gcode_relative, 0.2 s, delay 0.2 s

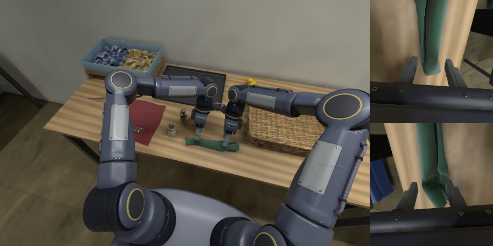R 442 -63 56, -39 1 -92, 92 0 -39, 50. L 441 62 57, -39 1 -92, -92 0 39, 50. Base. Head 15 55. Camera 44 19 710, 55 15 -82, 26 -97 0

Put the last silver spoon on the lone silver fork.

T1 G91 G1 X5.9 Y-0.1 Z9.8 A0.0 B-1.7 C0.0 S55.2
T2 G91 G1 X6.7 Y-0.2 Z9.9 A0.0 B-1.7 C0.0 S55.1
